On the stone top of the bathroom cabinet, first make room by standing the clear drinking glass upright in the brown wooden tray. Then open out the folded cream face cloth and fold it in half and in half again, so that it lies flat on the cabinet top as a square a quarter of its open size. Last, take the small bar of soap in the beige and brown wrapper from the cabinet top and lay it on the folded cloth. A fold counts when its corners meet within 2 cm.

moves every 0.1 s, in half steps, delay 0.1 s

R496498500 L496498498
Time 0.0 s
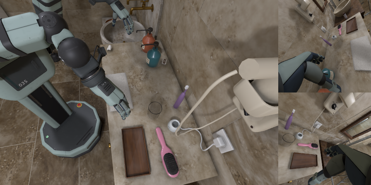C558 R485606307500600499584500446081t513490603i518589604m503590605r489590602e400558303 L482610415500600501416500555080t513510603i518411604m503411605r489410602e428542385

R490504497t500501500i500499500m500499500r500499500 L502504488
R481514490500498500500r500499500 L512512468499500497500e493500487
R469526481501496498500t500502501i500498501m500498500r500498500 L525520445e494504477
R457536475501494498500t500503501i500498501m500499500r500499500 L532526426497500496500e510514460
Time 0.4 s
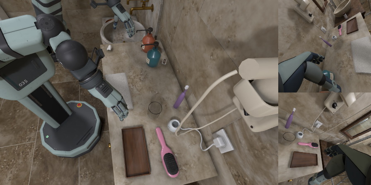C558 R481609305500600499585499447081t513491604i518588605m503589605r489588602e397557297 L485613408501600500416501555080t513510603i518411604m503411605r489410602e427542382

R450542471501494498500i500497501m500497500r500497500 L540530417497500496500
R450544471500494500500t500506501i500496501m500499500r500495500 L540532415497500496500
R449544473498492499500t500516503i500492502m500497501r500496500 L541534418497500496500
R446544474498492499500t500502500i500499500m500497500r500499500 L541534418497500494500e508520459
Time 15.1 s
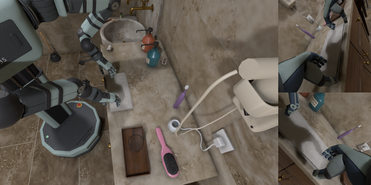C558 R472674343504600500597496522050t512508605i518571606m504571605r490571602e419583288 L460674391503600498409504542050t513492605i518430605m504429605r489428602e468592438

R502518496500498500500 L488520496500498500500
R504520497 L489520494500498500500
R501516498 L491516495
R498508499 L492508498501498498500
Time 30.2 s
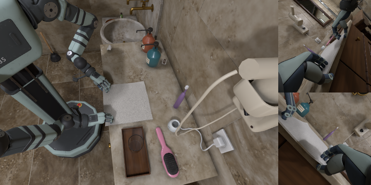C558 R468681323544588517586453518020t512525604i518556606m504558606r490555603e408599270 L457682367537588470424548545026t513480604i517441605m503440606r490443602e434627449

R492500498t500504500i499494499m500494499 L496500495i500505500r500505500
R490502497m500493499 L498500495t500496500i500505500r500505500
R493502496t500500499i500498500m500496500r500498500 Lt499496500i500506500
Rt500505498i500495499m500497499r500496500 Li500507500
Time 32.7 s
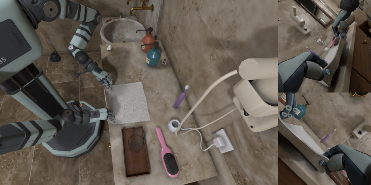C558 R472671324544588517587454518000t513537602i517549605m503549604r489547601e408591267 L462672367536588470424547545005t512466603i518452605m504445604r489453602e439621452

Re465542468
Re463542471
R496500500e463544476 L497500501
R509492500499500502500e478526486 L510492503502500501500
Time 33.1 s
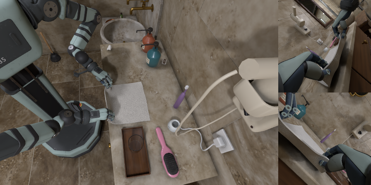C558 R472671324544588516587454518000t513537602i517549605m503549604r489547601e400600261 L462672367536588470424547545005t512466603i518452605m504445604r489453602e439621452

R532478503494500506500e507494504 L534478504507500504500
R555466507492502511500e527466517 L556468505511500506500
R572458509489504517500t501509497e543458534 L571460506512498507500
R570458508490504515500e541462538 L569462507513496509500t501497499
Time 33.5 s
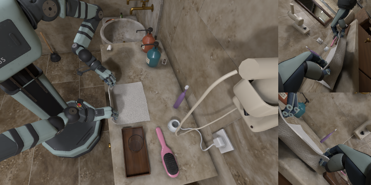C558 R481666325538592512589460520000t513537602i517549605m503549604r489547601e404595264 L471668368533591475423541548005t512466603i518452605m504445604r489453602e447610454

R554468504492504511500m500498500e531478535 L556468505511494510500
R540476501495502509500i500490497e526482532 L544472503510492512500
R538478500498502508500t501509496e523484530 L540476501508490511500t502494498i500506498m500501500
R538486502499502506500m500497499e520494531 L539484503507488513500t502493498m500502500
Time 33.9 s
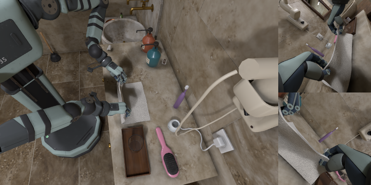C558 R493660326530595507593469520000t513537603i518549606m503549604r489547601e410591271 L483661369527595484417531547005t512467603i518452605m504445604r489453602e452596455

R537494504499502506500t501510496i499490496e520502535 L537494504506486514500t502491497i499507498e520464492
R537498504497500505500 L537500506507484513500t502490496i499508497
R535506503 L534508504504480514500t502490496i499509497m500502500
R534514504 L533516506504472514500t502492497i500508497m500501500r500501500
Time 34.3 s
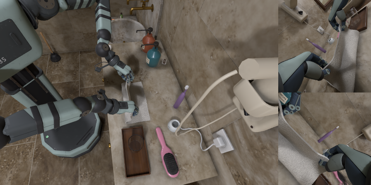C558 R501659326526596505594473519000t513537603i517549605m503548604r489547601e414591278 L492661369519598491410521539002t511465603i518453605m504447604r489453602e457593452

R531524505 L532522508504468514500t502493498i500507498
R529528504501500498500 L530528507504466514500t502495498i499506498m500499500
R525528504 L526530507502468513500t502496499
R520526504500500496500 L520528506502474508500i499505498r500501500
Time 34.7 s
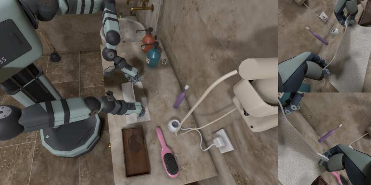C558 R509665328526596506594473519000t513537603i517549605m503548604r489547601e417596287 L499666371510599497402510517003t511466603i518453605m504447604r489454602e464600442

R516528504 L518528505503480504500t502496499i500504499
R519530503 L518532505502484501500
R519532503 L518534505502486501500
R516532504500500496500 L518534505502486501500
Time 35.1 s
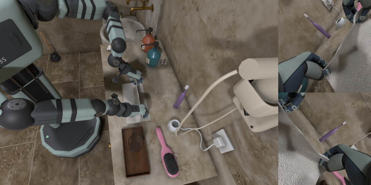C558 R514672328527596506594472519000t513537603i517549605m503548604r489547601e418603298 L504673372507600500400507503004t511467603i518454605m504447604r489455602e465605437

R510522503t501508497i500491497 L512524504500490500500t502496499r500499500
Rt500502499i500495498m501500500r500501500 L504508500t502500500i500500499m500501501r500498500
Rt499493501i500501500m500503501r500505501 L500498500500498500500t502506501i500495500m500500501r500493500
R496496500t499488502i500505500m500506501r500508501 Lt502509501i500492500m500499501r500492500
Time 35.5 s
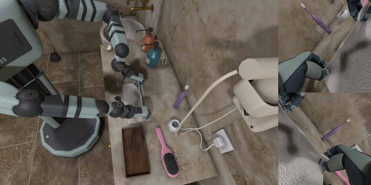C558 R517676329529596506594471519000t513536603i518549606m504548604r489547601e417607304 L507678373507600500400507497004t511467604i518453605m504447605r489453602e466606435

R498494499t499490502i500503500m500503501r500504500 L499494497t501507500i500494500m500500501r500494500
R497494501t500491501i500505500m500505500r500505500 L501494498t500507500i500494500m500497500r500494500
R497488501t500497500i500502500m500501500r500501500 L502490501t500503500i500498500m500499500r500498500
R497482501t500496500i500504500m500504500r500504500 L502482501t500505500i500495500m500495499r500495500
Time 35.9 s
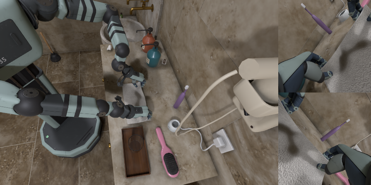C558 R517676329529596506594471519017t512524605i518554605m503554605r489554602e417606306 L507677372507600500400507497018t513476604i518445605m504445605r489445602e466606435

R496468498t500495500i500506500m500506500r500506500 L501470498t500505500i500495500m500495500r500495500
R495448497t500495500 L497456496
R488430493502502501500 L491454500500506500500
R474416489501502503500e501438426 L486462504500516500500t500502500i500498500m500498500r500498500
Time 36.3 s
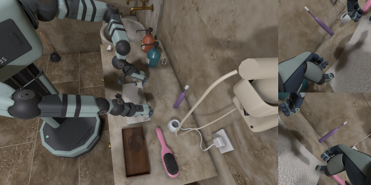C558 R517667329529596506594470519028t512520605i518560605m503560605r489560602e419598296 L508670372507600500400507497028t513481604i518440605m504440605r489440602e467603435

R453420482500504504500e489444415 L482478509499524502500t500503500i500498500m500497500r500498500
R428438473499506506500e479446412 L481488510499530502500
R411456467498506508500e469454413 L480496508499532502500t500503500i500498500m500498500r500498500
R405466461500508509500 L480500508499532502500
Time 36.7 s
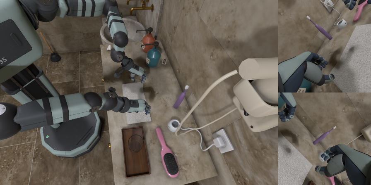C558 R506652324526596504595473516029t512519605i518560605m503560605r489560602e414586276 L505666374506600498401506516033t512484604i518438605m504438605r489438602e462597445

R404474458500508509500 L480500508497532501500t500502500i500497500m500498500r500497500
R407476458500508509500 L480502508497532501500
R408476456499508511500 L482502509497532501500t500502500i500497500m500497500r500497500
R407478453501510512500e452478445 L481502510498532504500m500498500
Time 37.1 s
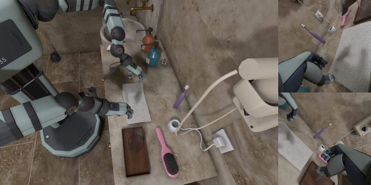C558 R486646315521598502597479510029t512519605i518560605m503560605r489561602e404578261 L501667376504600495408505539037t512486604i518435605m503436605r489435602e457590452

R410480448502514510500 L479500509498532504500t500503500i500498500m500498500r500498500
R412480444500518509500 L480502508499532502500
R412482440500520509500 L480502508497534501500t500503500i500498500m500498500r500498500
R414484436502522510500 L482504509497532501500m500498500
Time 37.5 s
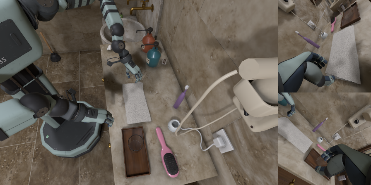C558 R467641304516599500599484499029t512519605i518560605m503560605r489561602e393573251 L497667378501600493420505560042t512488604i518433605m503433605r489433602e453586456

R417486435502522510500e446482465 L485506508499530502500t500502500i500498500m500498500r500498500
R418488436502522510500 L486510506499526502500
R428490444502518510500 L486520506499518502500m500499500
R446492458501514507500 L489530503499508502500
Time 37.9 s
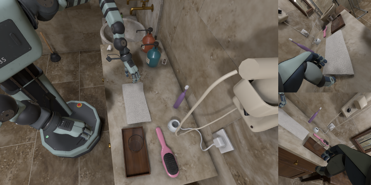C558 R449638290510600499598490483029t512519605i518560605m503560605r489561602e380568244 L494669379499600492434505575046t512490604i518431605m503431605r489431602e452585457

R466494475500508504500 L495528502
R485498490 L497514501
R495500497499502502500
hold
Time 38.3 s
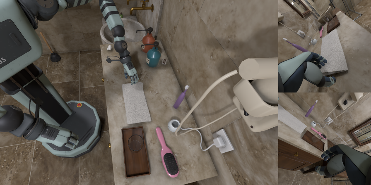C558 R443637285507600499597493478029t512519605i518560605m503560605r489561602e377567243 L493674380498600491436505577046t512490604i518431605m503431605r489431602e453587457

hold
hold
L499506497
L499520493
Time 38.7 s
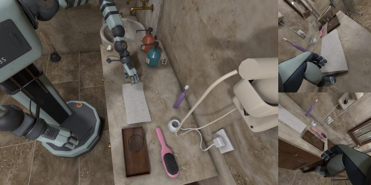C558 R443637285507600499597493478029t512519605i518560605m503560605r489561602e377567243 L493675380498600491436505577046t512490604i518431605m503431605r489431602e453587456

L499530488499500497500
L499532488
L499522493
L499510497
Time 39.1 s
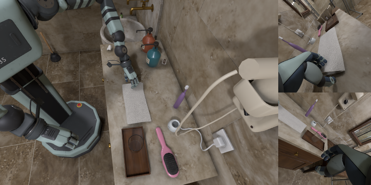C558 R444637285507600499597493478029t512519605i518560605m503560605r489561602e377567243 L494680377499600491436506577046t512490604i518431605m503432605r489431602e455591454

hold
Lm500497500
Lm500497501
hold
L490504497i499499500
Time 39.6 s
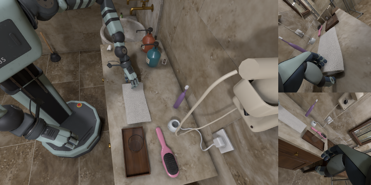C558 R443637285507600499597493478029t512519605i518560605m503560605r489561602e377567243 L494681377499600491436507576046t512490604i518431605m503432604r489431602e455592454

L480504494500496500500m500496501
L467504489500492500500m500496501
R498498499 L454504485500488500500
L444504482500486500500i500500501
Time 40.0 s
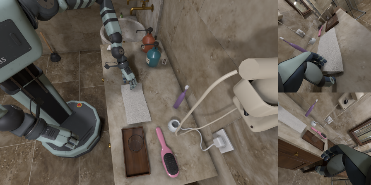C558 R444637285507600499597493478029t512519605i518560605m503560605r489561602e377567243 L489681375501599490431508572048t512490604i517429605m503429605r489431602e454592454

L441506483499488502500m501500501
L441506483499488502500i501501500
L442506481500486500500i501503500m501502501
L442506481500486500500m501503501
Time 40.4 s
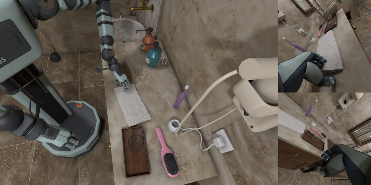C558 R444637285507600499597493478029t512519605i518560605m503560605r489561602e377567243 L478681371503599489424510564050t512491604i518429606m503427605r489431602e454595454

L441506483500486500500i500503500
L441508483500486500500i500503500m501503500
L442508481500488500500m500504500
L440508482499490502500i500503500
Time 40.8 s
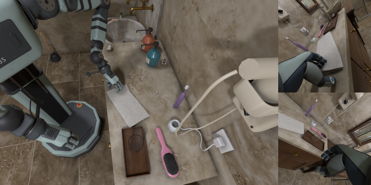C558 R444637285507600499597493478029t512519605i518560605m503560605r489561602e377567243 L468680367506599488418512556048t512490604i518430606m503429605r489431602e454603451

L441508483499490502500
L447508485t501501501
L457508491502498501500t502501501m501503501
L469506495t501500500
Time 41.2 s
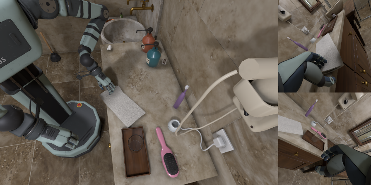C558 R443637285507600499597493478029t512519605i518560605m503560605r489561602e377567243 L459680364507599487415513551048t512491605i518430606m503430605r489431602e451615447

hold
Lm501503500
hold
Li500502499m501503500
L488510501499502497500
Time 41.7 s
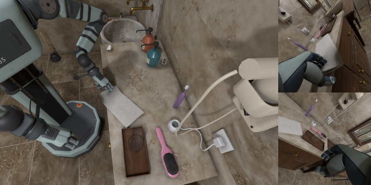C558 R444637285507600499597493478029t512519605i518560605m503560605r489561602e377567243 L457680364507599487415513551047t513490604i518431606m504430605r489431602e450617446

L484516501493502487500
L483518502488502480500
L485520503486502475500e461538497
L487520502485502472500e456536502
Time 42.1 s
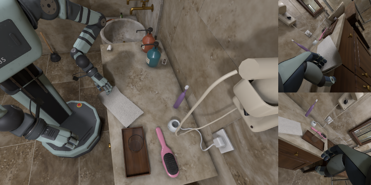C558 R443637285507600499597493478029t512519605i518560605m503560605r489561602e377567243 L457682364520596480418527550048t513490604i518431605m504429605r489431602e444624445

L490520502485502474500m500504500e455530503
L493516501490502481500t500499500i500501500m500501500r500503500e464520504
L496510498495502493500t500494500i500504501m500502500r500505500e480510503
L499506497t500498500i500502500m500500501r500501500e492502502
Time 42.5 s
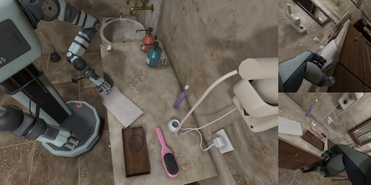C558 R443637285507600499597493478029t512519605i518560605m503560605r489561602e377567243 L456683364537588471424547546048t513490604i518429605m503428605r489431602e437629446

L500504496t500497500i500506500m500500501r500503500e495500504
L502504496t500496500i500505500m500499500r500505500e495500502
L502504496m500499500e495500502
L502504496t499496500i500505500r500505500e497500501
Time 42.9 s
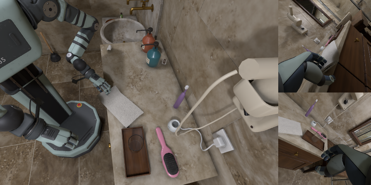C558 R443637285507600499597493478029t512519605i518560605m503560605r489561602e377567243 L457683364537588470424547545041t513485604i517432605m503430605r489434602e435629447

L500504496t499497500i500505500r500505500e498500499
L497502496t500497500i500505500r500506500
L494502494t500497500i500505500
L492504494t500497500i500508500r501506500
